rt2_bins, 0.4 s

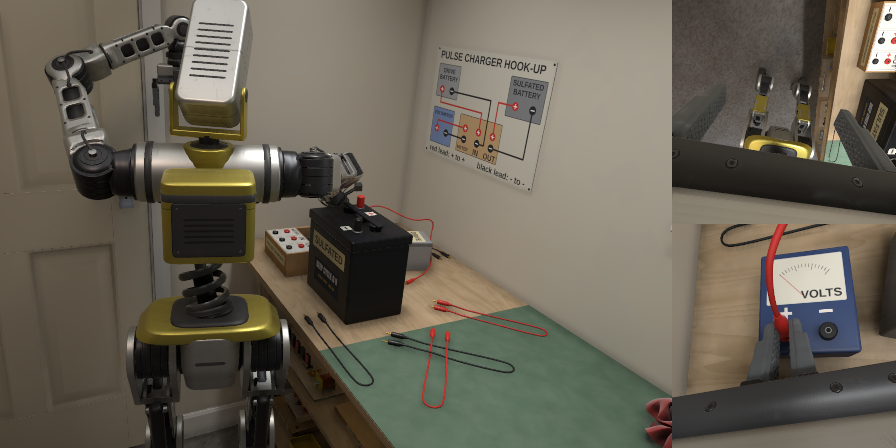R 614 -509 77, 25 -68 -69, -94 -34 0, 11. L 397 72 484, 0 0 -100, 0 -100 0, 110. Base. Camera -1110 -7 754, 91 -22 -35, -20 -98 7

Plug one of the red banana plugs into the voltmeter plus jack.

0 128 128 128 129 128 128 184 128 128 128 128 128 128 0 128 128 128
